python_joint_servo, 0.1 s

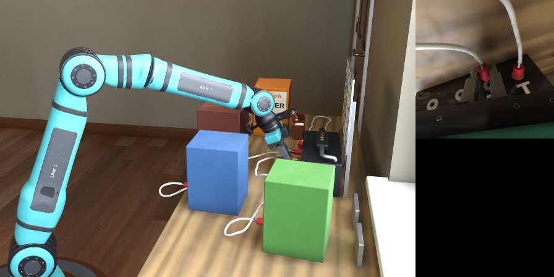R joints -15 16 94 -7 43 36, 880 205 51, 46 4 -89, 24 96 17, 16. Base. Camera 582 -1279 717, 2 93 -37, 100 -3 -2
arm.servo_j([-0.268, 0.281, 1.639, -0.127, 0.746, 0.628])
arm.gripper.move(0.016)
base.move(0.000, 0.000, 0.000)

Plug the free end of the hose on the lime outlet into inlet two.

arm.servo_j([-0.264, 0.288, 1.628, -0.124, 0.749, 0.623])
arm.gripper.move(0.000)
